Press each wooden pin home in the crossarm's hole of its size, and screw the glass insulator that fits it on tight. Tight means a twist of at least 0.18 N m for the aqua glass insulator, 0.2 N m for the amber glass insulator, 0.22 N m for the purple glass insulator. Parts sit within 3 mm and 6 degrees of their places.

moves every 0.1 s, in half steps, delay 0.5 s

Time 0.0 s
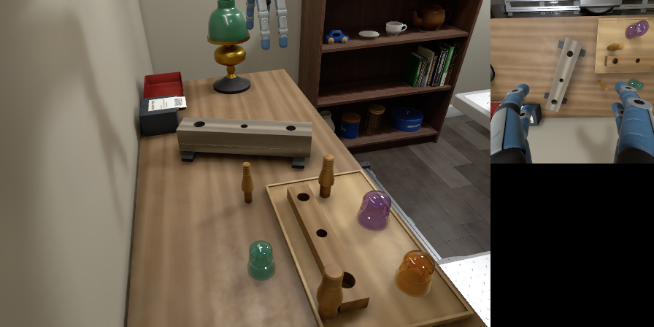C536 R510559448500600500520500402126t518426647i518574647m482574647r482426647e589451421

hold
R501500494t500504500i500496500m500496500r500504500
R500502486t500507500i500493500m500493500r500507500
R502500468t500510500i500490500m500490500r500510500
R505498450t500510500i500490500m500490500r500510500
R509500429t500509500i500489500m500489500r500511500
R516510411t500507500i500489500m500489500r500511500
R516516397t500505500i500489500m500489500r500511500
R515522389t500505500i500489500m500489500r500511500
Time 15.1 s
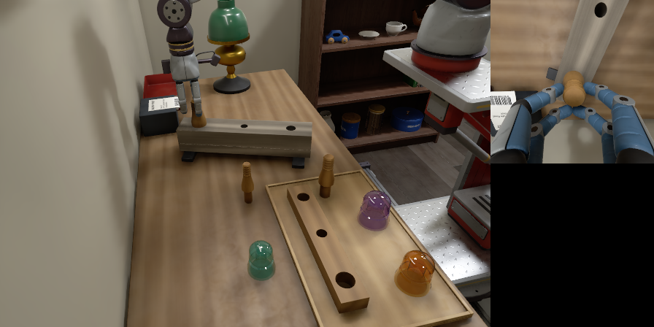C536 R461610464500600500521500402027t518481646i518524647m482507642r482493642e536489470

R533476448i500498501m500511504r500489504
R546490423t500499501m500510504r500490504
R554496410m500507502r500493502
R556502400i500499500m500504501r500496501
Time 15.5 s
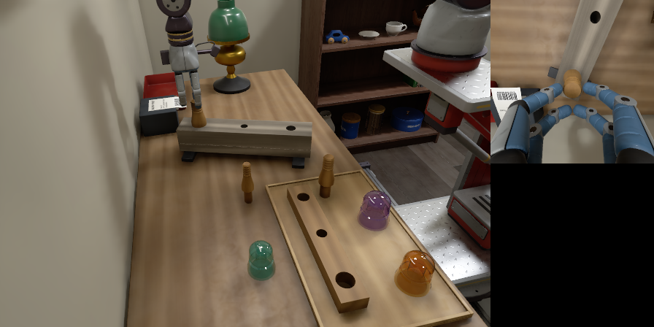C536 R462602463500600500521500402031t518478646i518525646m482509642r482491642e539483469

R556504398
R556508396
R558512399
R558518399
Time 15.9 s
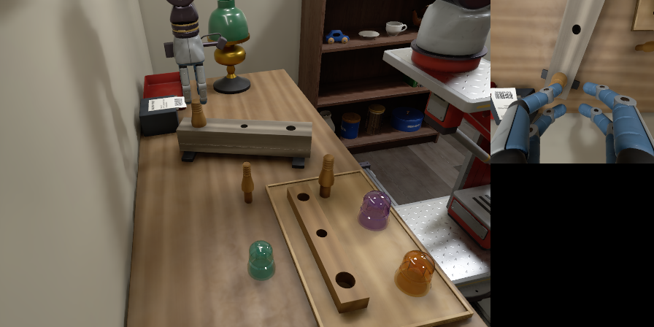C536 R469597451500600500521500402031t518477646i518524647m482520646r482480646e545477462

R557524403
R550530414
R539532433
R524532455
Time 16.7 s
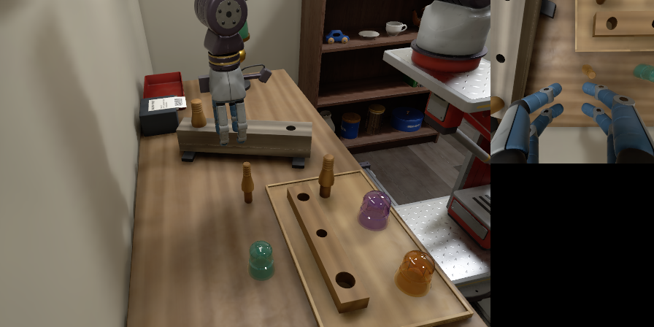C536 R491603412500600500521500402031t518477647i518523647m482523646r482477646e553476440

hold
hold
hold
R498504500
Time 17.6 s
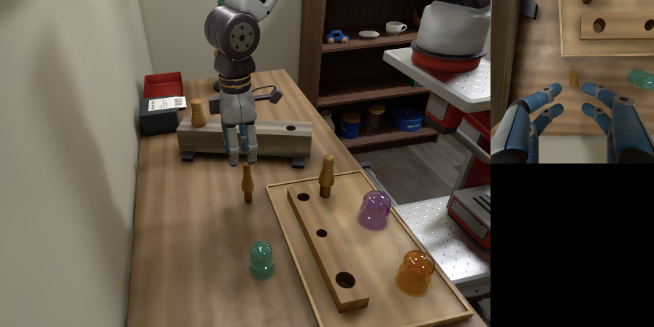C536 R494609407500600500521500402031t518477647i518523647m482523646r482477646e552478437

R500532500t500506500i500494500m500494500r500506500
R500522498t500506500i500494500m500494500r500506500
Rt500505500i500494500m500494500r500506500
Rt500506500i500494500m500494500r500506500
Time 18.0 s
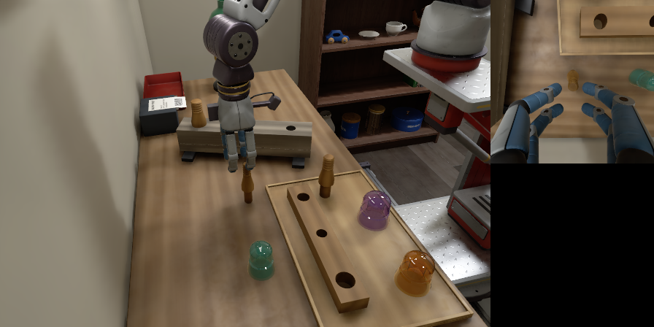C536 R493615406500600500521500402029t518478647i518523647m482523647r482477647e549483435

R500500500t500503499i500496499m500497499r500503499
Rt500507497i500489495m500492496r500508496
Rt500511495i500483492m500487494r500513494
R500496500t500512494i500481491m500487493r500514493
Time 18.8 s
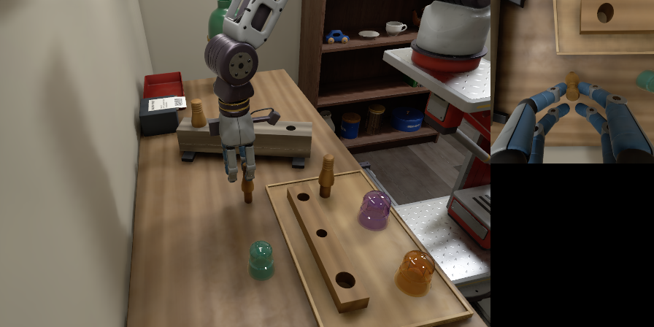C536 R493620405500600500521500402013t518486647i518515647m482509645r482490645e548486434

R499454524
R498460544
R498458564
R497454580
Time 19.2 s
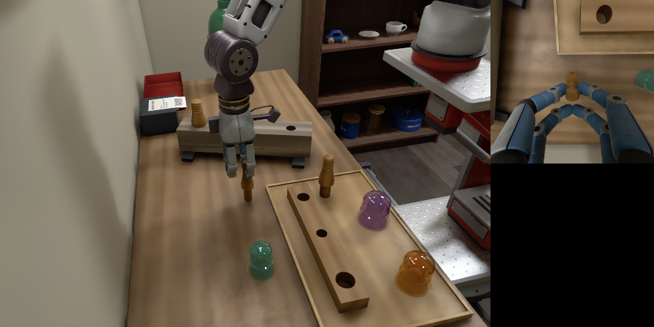C536 R493617406500600500521500402012t518487647i518514647m482506643r482494643e549483435

R498454594
R497454600
R496452602
R497454600
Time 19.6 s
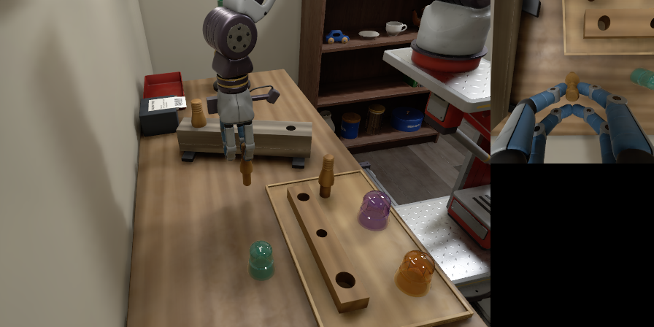C536 R493608412500600500521500402012t518487647i518514647m482506643r482494644e552476441

R499462601
R500478595
R499496581
R498510558
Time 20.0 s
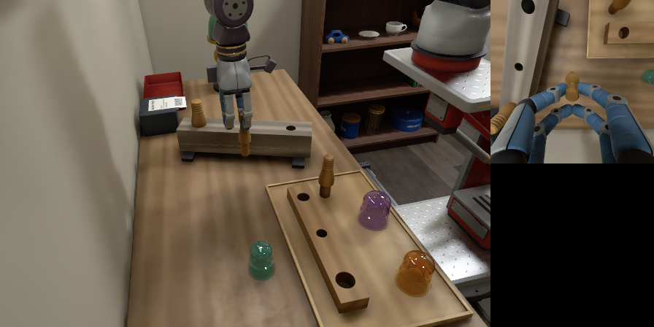C536 R492598431500600499521499402012t518487647i518514647m482506643r482494644e555467454

R497520536
R500522518
R499518508
R500512502
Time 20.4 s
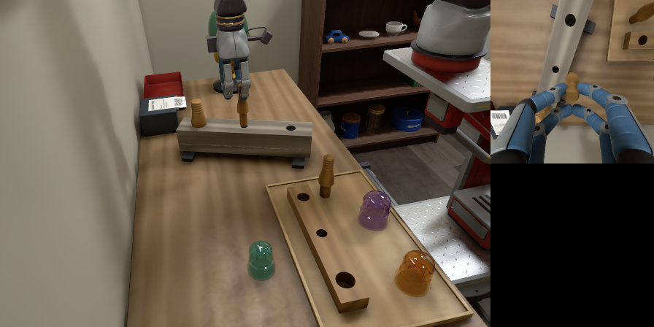C536 R492592450500600499521499402012t518487647i518514647m482506643r482494644e558462464

hold
hold
hold
hold
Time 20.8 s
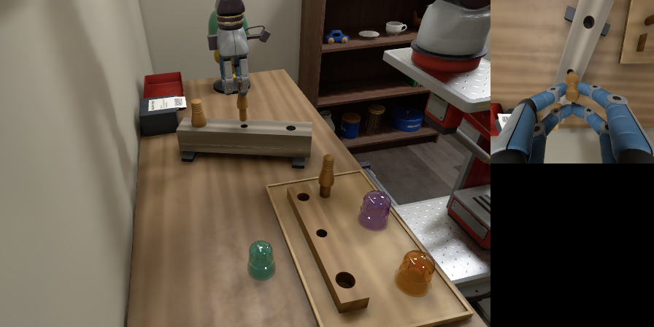C536 R492596457500600500521500402012t518487647i518514647m482506643r482494644e555464467

hold
R500500498
hold
hold
hold
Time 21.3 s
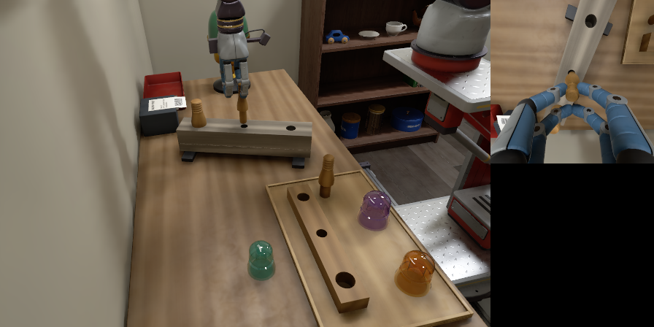C536 R491597457500600500521500402012t518487647i518514647m482506643r482494644e555465466

R502502502
R501506504
R501510506
R501512504
R502514500
R500514498
R500512498
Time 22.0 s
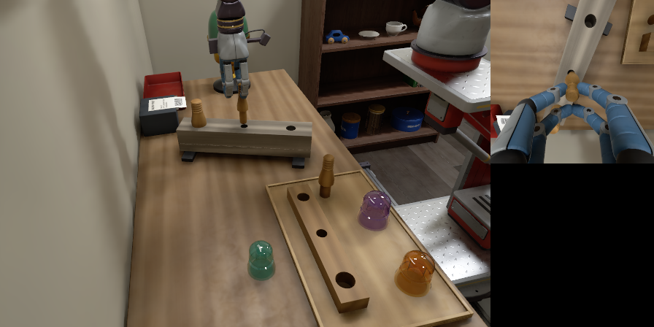C536 R492597457500600500521500402012t518487647i518514647m482506643r482494644e555465467

R500508500
hold
R498502500
hold
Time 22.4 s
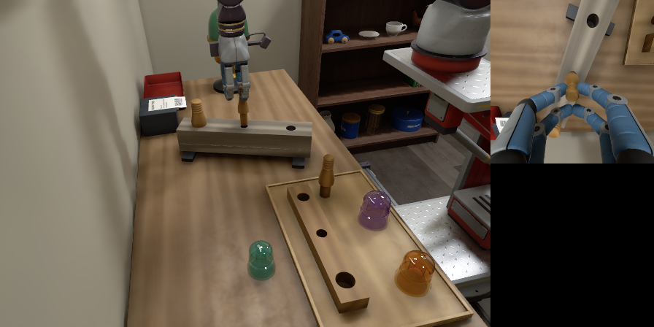C536 R492600458500600500521500402012t518487647i518514647m482506643r482494644e553466466

hold
hold
R500506500t500519491i500473487m500483491r500517491
R500514502t500524487i500466481m500476485r500524485
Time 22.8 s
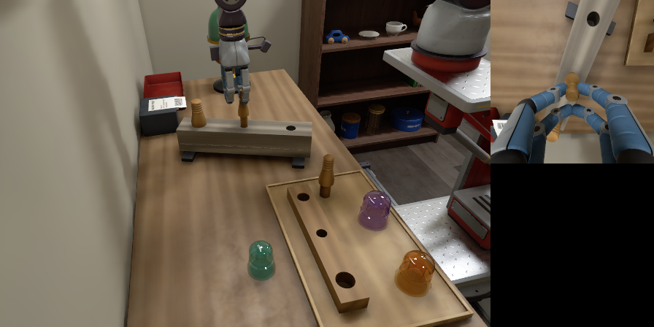C536 R492601458500600500521500402012t518487647i518514647m482506643r482494644e553467466

R502522500t500525487i500466480m500476485r500525485
R502526500
R502530500
R500536500
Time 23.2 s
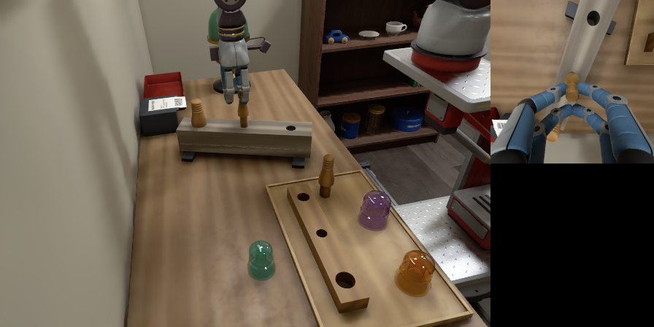C536 R492601458500600500521500402011t518487647i518514647m482505643r482494643e553467466

R500536500
R502540500t500525487i500464480m500474484r500526484
R502538502t500526486i500463479m500473483r500527483
R502534502i500463478
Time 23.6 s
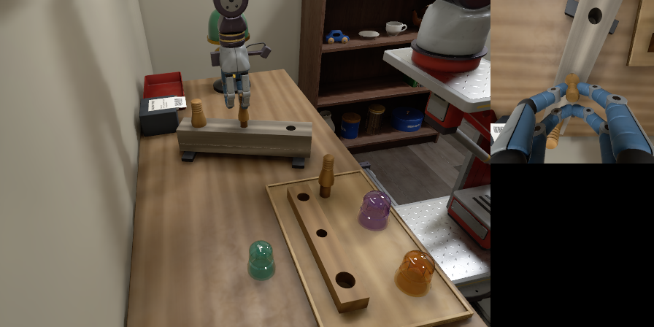C536 R492606458500600500521500402010t518488646i518514646m482505643r482495643e550469466

R502528500
R502530500
R502528500
hold
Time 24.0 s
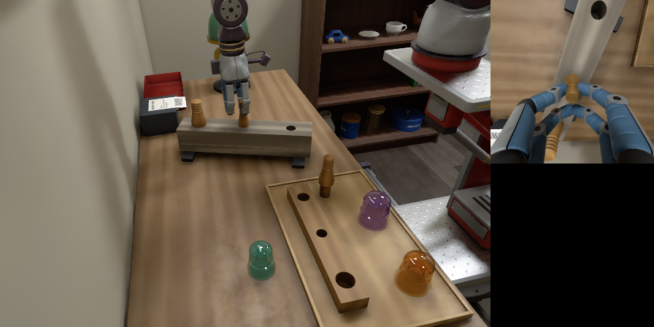C536 R492611458501600500521500402010t518488646i518514646m482505643r482495643e548472466

R502516500
R502508500
R500504500
R500502500
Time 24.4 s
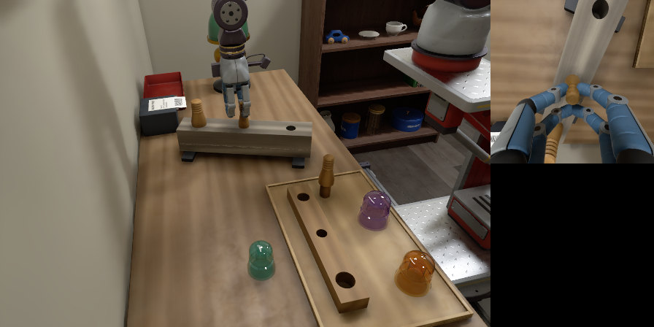C536 R492612458501600500521500402009t519488645i518514645m482505643r482495643e547473466

hold
hold
R500502500t500514494i500480491m500485492r500515492
R500500498t500500499i500499500m500499500r500501500
R500498500t500499500i500501500m500501500r500499500
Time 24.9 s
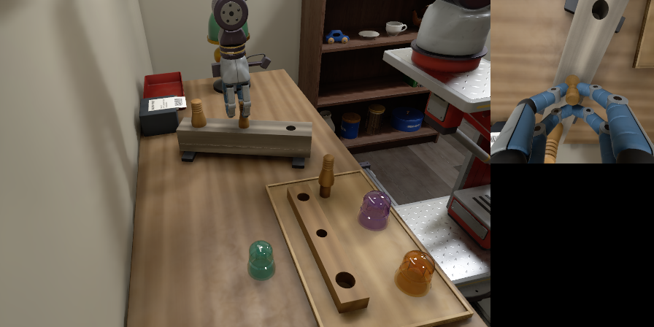C536 R492611458501600500521500402010t518488646i518514645m482505643r482495643e547473466

R500496500
R500490502t500500499m500500499r500500499
R500482500t500501499
R500472500t500498500i500502500m500502500r500498500
R500462498t500492500i500507500m500510501r500490501
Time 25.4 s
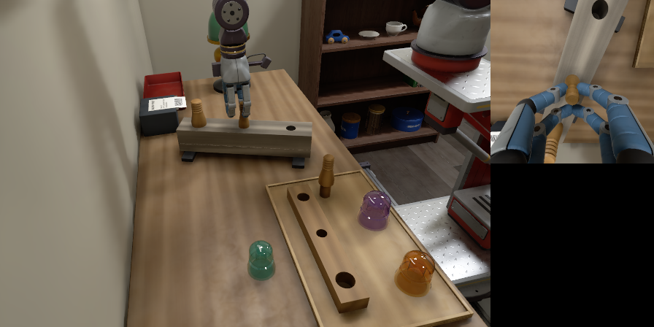C536 R492611458500600500521500402013t518486646i518515646m482506644r482493644e548472466

R505452495t500487500i500513500m500516502r500485502
R514446486t500490501i500511501m500516503r500484503
R531452468i500506501m500511502
R549466448i500501500m500506501r500494501
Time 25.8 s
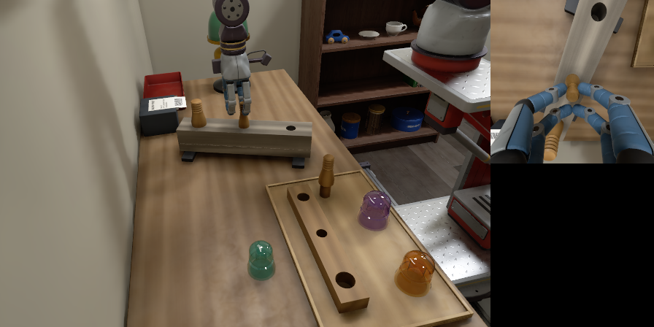C536 R492608458500600500521500402015t518485646i518516646m482507643r482492644e550470466

R566480430i500499500r500497500
R575486419
R581494410m500501500
R579500406
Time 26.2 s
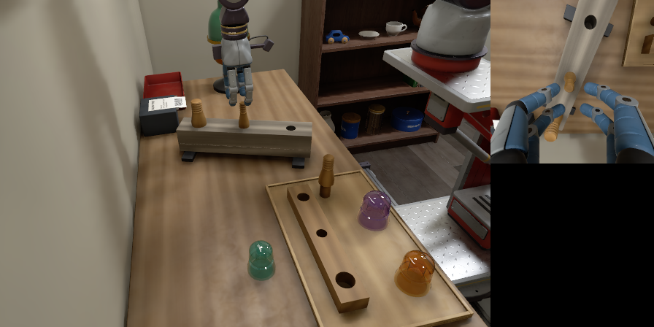C536 R495598455500600500521500402038t518473647i518528647m482523646r482477646e556463465

R579508406
R575510409
R576516413
R574520417
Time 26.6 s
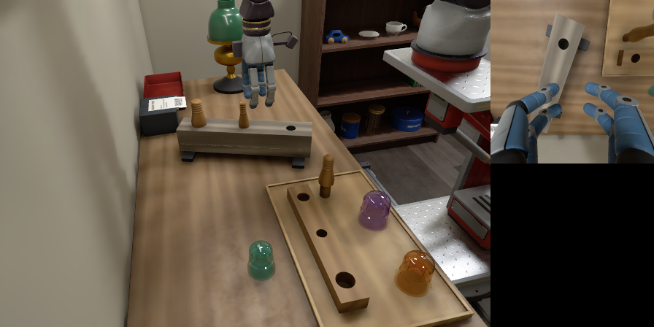C536 R510594439500600500521500402038t518473647i518527646m482526646r482474646e565457457

R567528424
R555534435
R536534456
R520530474
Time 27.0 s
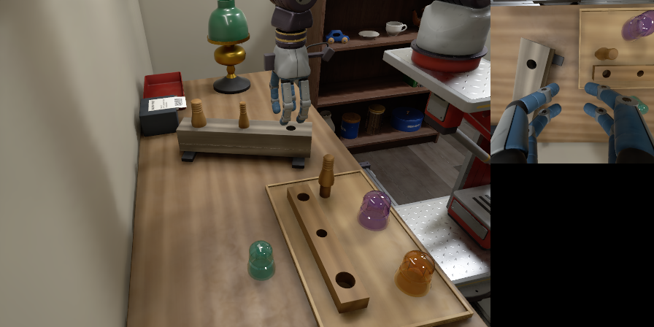C536 R525596421500600500521500402038t518473647i518527647m482526646r482474646e572456446

R508524489
R503516494
R500508500
hold
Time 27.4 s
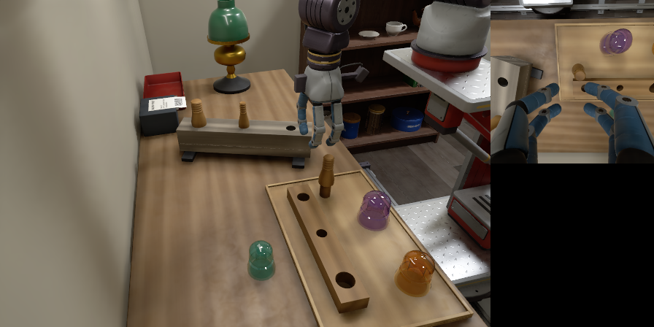C536 R537603408500600500521500402038t518473647i518527647m482526646r482474646e575458436

hold
hold
R500506500
R498514500
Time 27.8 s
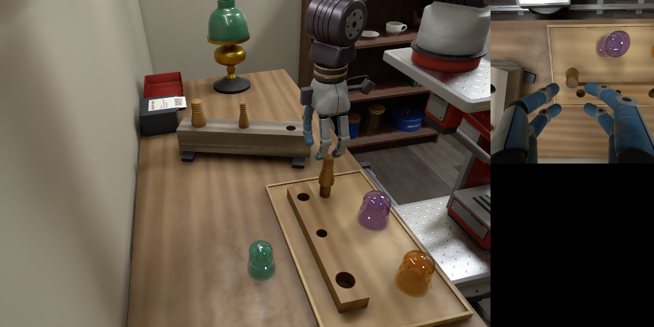C536 R538606406500600500521500402038t518473647i518527647m482526646r482474646e573461434

R498528500
R498540498t500503499i500498500m500499500r500501500
R500546500t500506499i500495500m500496500r500505500
R500544500t500509500i500492500m500492500r500508500
R500532500t500511500i500489500m500489500r500511500
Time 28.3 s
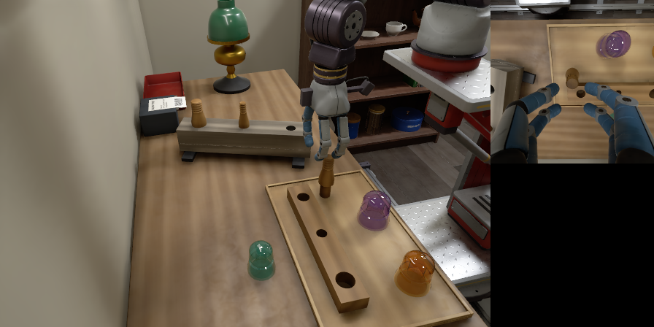C536 R538608406500600500521500402038t518473647i518527647m482526646r482474646e573461434

R500522500t500510500i500489500m500489500r500511500
Rt500503499i500494499m500495499r500505499
Rt500506497i500489496m500493497r500508497
R500502500t500510495i500483492m500489494r500512494
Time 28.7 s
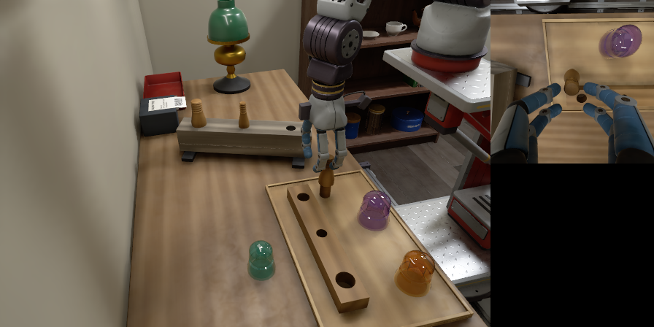C536 R537616406500600500521500402029t518478646i518523647m482523646r482477646e568467430

Ri500484493
Rt500513495i500483493m500491496r500509496
R500496500m500494498
R500488500
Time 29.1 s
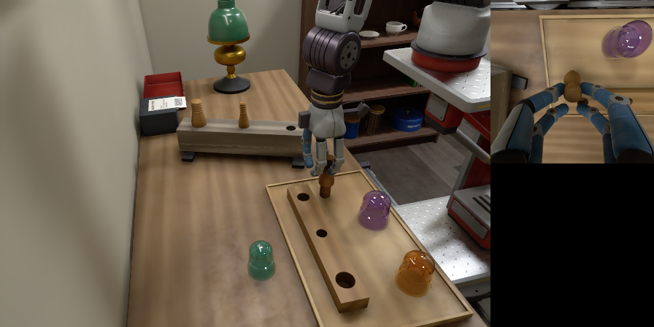C536 R537619406500600500521500402019t518483647i518518647m482513645r482487646e567469429

R500472500
R500454500
R494446511
R488450531
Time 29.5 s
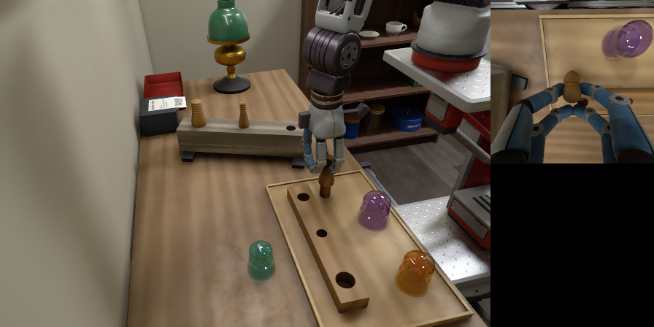C536 R537619406500600500521500402018t518484646i518517646m482507642r482494642e567469429

R480456558
R473454581
R469454597
R467456598
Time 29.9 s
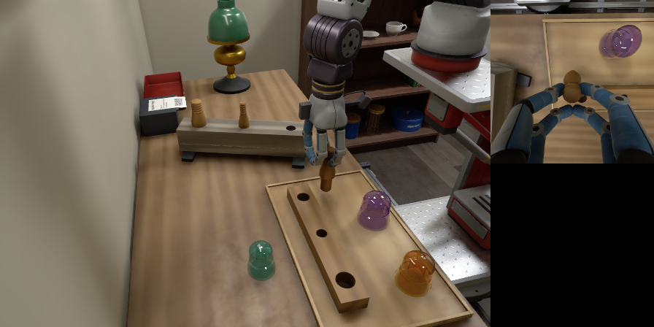C536 R537611407500600500521500402018t518484646i518517646m482506642r482494642e571463433

R469460599
R467462598
R469470597
R472486591
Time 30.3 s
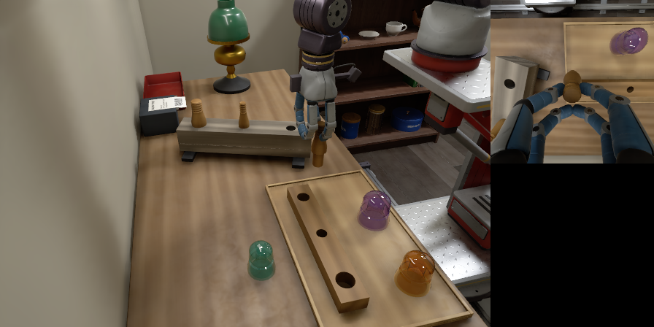C536 R532601421500600499521499402018t518484646i518517646m482506642r482494642e572456445

R480504572
R488518545
R495522522
R499518508
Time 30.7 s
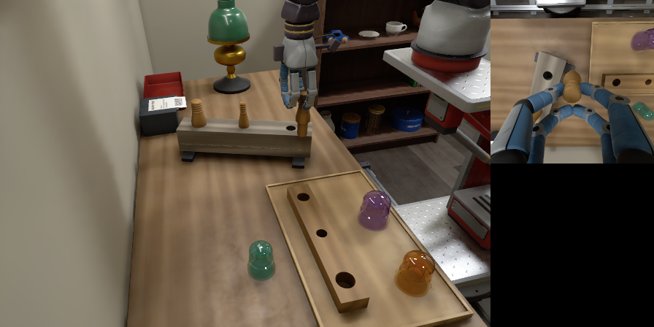C536 R525594441500600499521499402018t518484646i518517646m482506642r482494642e574452458

R502508502
hold
hold
hold
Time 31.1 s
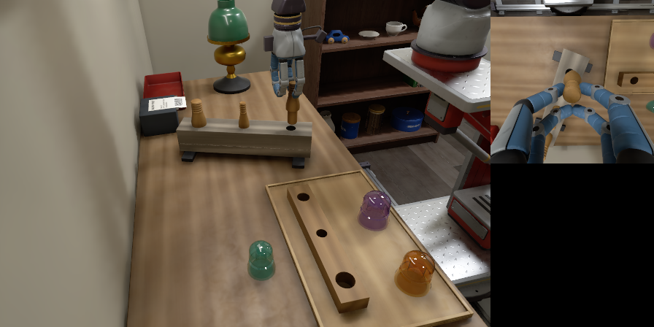C536 R523596452500600500521499402018t518484646i518517646m482506642r482494642e570453463

R498502502
R498504502
R497508504
R500510502
R500512502
R500514502
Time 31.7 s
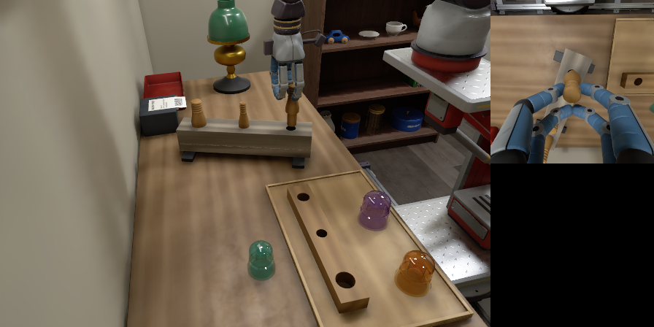C536 R523597452500600500521500402018t518484646i518517646m482506642r482494642e569453463

R498512502
R498508500
hold
hold
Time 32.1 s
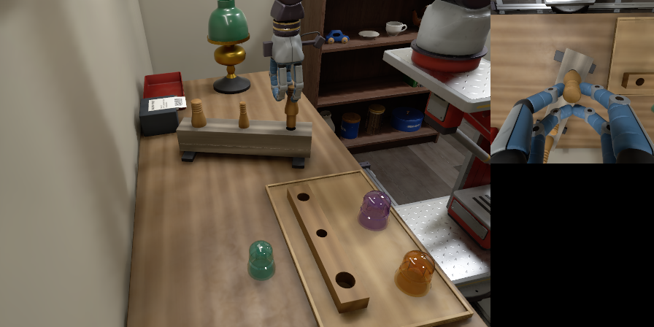C536 R522599453500600500521500402018t518484646i518517646m482506642r482494642e568454463

hold
R500504500t500519492i500473488m500486493r500514493
R500510500t500526487i500463480m500476486r500524486
R500516500t500527486i500463479m500476485r500524485
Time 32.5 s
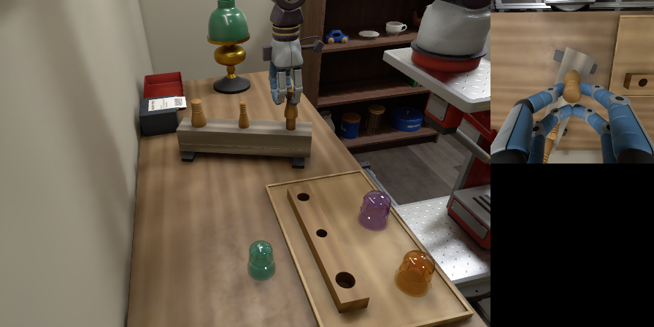C536 R522601453500600500521500402018t518484646i518517646m482506642r482494642e566456463

R502522500t500527486i500462478m500476485r500524485
R502526500
R500528500
R500526500
R500524500
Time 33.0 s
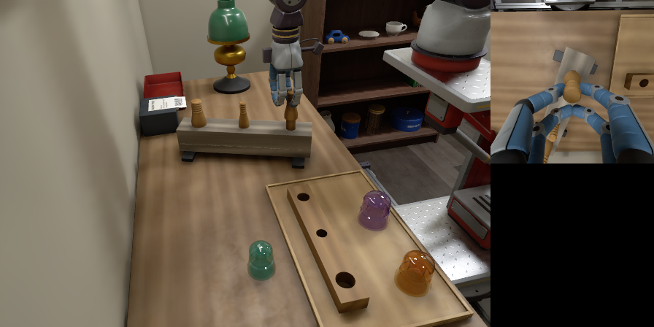C536 R522603453500600500521500402016t518484646i518517646m482505642r482495642e565457463

R502520500
R500516500
R500516502
R502516502
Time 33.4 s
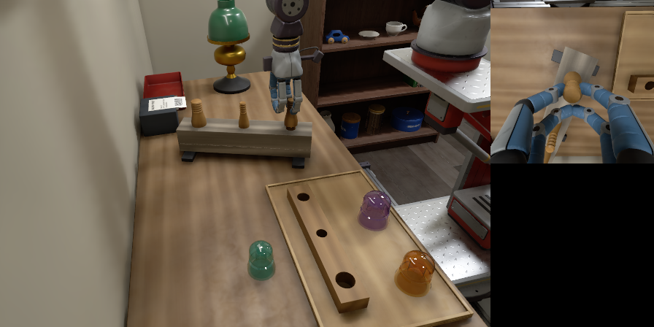C536 R522608453500600500521500402016t518485646i518517646m482505642r482495642e561460462

R502516502
hold
R502510500
R502504500
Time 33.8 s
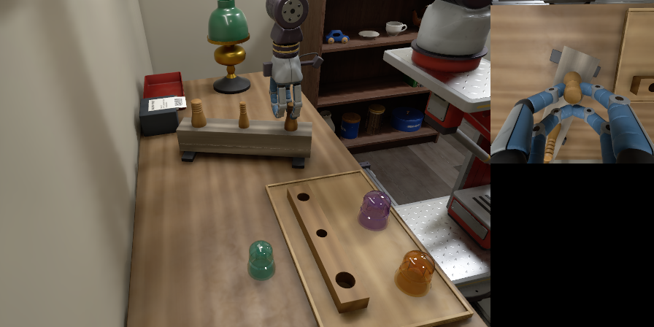C536 R522611453500600500521500402016t518486645i518518646m482505642r482495642e559461461

R502500500
R500498500
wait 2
R500500502t500520491i500470486m500482490r500519490
Rt500507497i500489496m500493497r500507497
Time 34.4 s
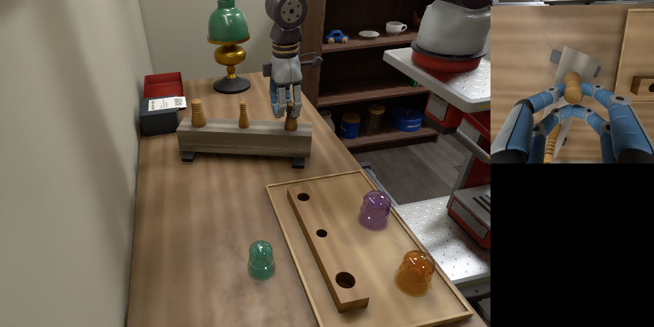C536 R522610453501600500521500402016t518486645i518518646m482505642r482495642e560461461

Rt500499500i500499500m500500501r500500501
R500498502i500501500m500501500r500499500
R498492502t500499500
R498484500t500501500i500498500m500499499r500501499
R498470500500496500500t500499500i500499499m500500499r500500499
R502460498500492500500t500495500i500503499m500506500r500495500
R505454493500486500500t500489500i500508499m500514502r500485502
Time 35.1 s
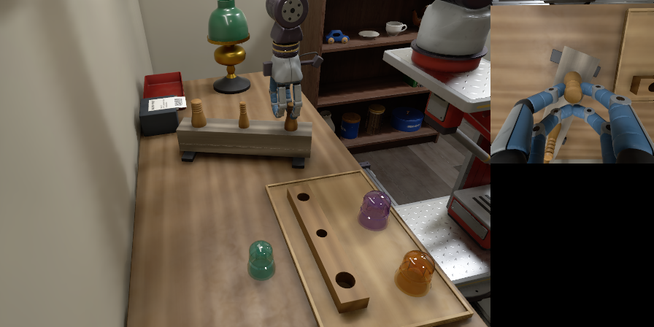C536 R522610453500600500521500402019t518484646i518520647m482507643r482494643e560461462

R509456481500480500500t500487500i500512499m500519503r500480503
R517464460500476500500t500487500i500512500m500520503r500479503
R528476439500474500500t500491500m500516502r500484502
R537488416500474500500
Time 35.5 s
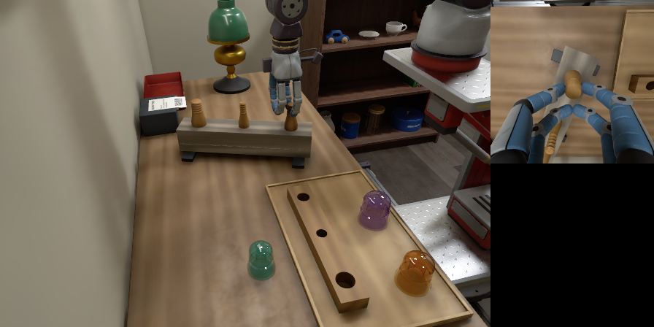C536 R522606453500600500522500403022t518483646i518521647m482508642r482493643e564458462

R543496401500474500500t500498501i500501501m500505501
R547502389500474500500
R549506388500474498500r500499500
R547508387498474498500m500501500
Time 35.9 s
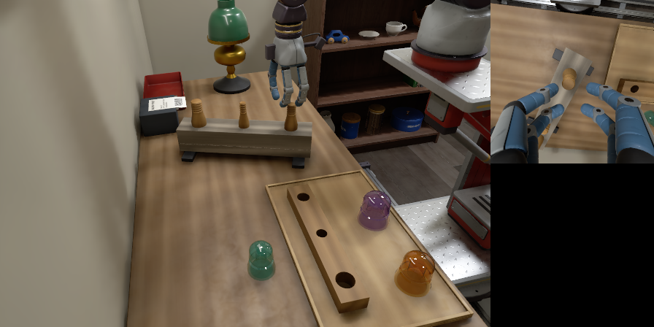C536 R525598448500600500536500407048t518469646i518533646m482527645r482473646e571453460

R545510389498474500500
R545512391498474500500
R545512391498474500500
R547512391498474500500
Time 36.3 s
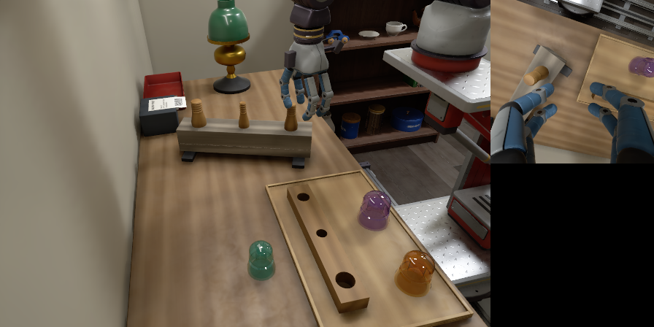C536 R534597427500600501552501415054t518465647i518535647m482534647r482466646e576453448

R549512391500474500500
R549514391500474500500
R547514391498474500500
R547518389498476498500
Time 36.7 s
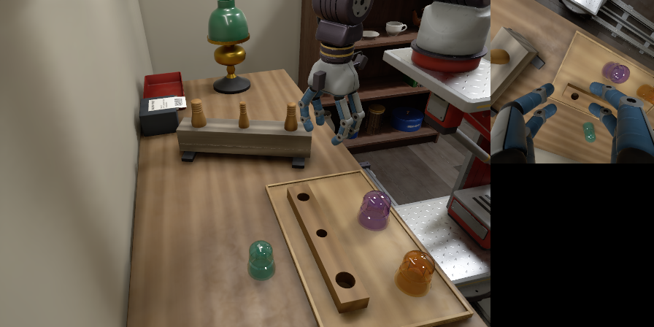C536 R543599405500600500567500426053t518465647i518535647m482535647r482466646e581456435

R549524389498476498500
R548530393500474500500
R546534399498474500500
R538536410498474500500
